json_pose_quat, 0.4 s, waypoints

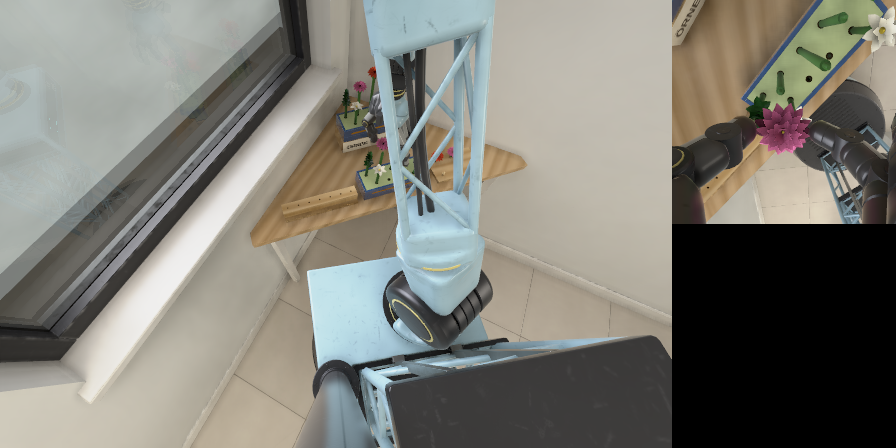R 568 -53 1011, -2 -3 -100, -70 -71 4, 46, tips 0 -36 176, 30 103 173, 0 33 178, -30 95 176. Camera 1 194 1667, 42 -7 -90, -16 -99 0
{"arm": {"position": [0.568, -0.053, 1.011], "rotation": [0.017, 0.925, -0.379, -0.005], "gripper": 0.046, "thumb": [0.000, -0.036, 0.176], "index": [0.030, 0.103, 0.173], "middle": [0.000, 0.033, 0.178], "ring": [-0.030, 0.095, 0.176]}}

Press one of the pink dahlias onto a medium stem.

{"arm": {"position": [0.569, -0.055, 1.010], "rotation": [0.015, 0.926, -0.378, -0.004], "gripper": 0.031, "thumb": [0.000, -0.025, 0.173], "index": [0.030, 0.109, 0.170], "middle": [0.000, 0.016, 0.173]}}
